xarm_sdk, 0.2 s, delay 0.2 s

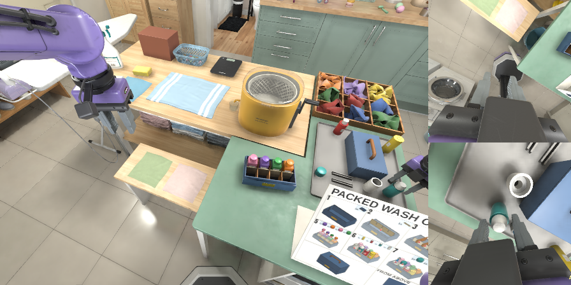R 442 -695 82, 0 0 -100, 92 39 0, 46. L 449 226 391, 0 -1 -100, 0 -100 1, 35. Base. Head 0 52. Camera 125 0 741, 62 0 -79, 0 -100 0
right.set_servo_cartesian([442.3, -695.0, 81.9, 180.0, -0.1, 112.9])
right.set_gripper_position(415)
left.set_servo_cartesian([448.9, 225.7, 390.8, 179.6, 0.0, 0.2])
left.set_gripper_position(314)
base.move(0.0, 0.0, 0.0)
head.move(0.0, 52.0)

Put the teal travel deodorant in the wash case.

right.set_servo_cartesian([442.4, -695.1, 79.6, 180.0, 0.0, 112.9])
left.set_servo_cartesian([448.9, 226.0, 390.8, 179.6, 0.1, 0.2])
head.move(0.1, 52.0)
